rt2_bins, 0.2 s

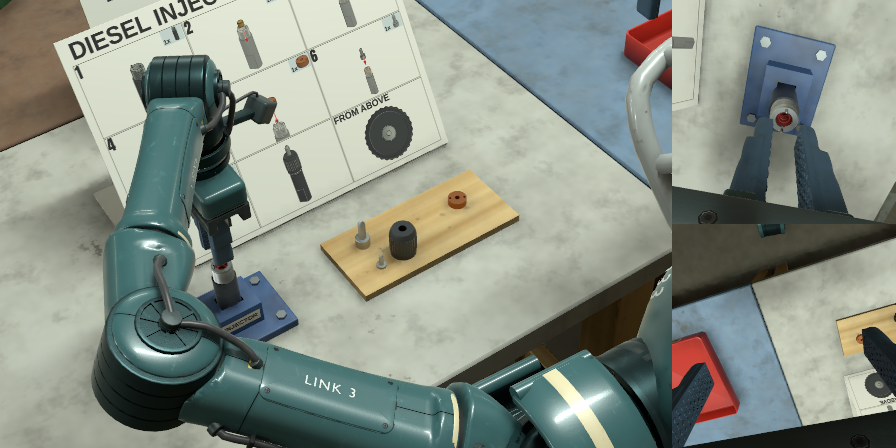R 327 -131 367, 0 0 -100, 0 100 0, 110. L 481 333 133, 0 0 -100, -100 -7 0, 18. Base. Camera -317 545 978, 64 -28 -71, -47 -88 -7

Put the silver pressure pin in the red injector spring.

0 128 128 128 128 128 128 0 128 128 136 128 128 128 213 128 128 128
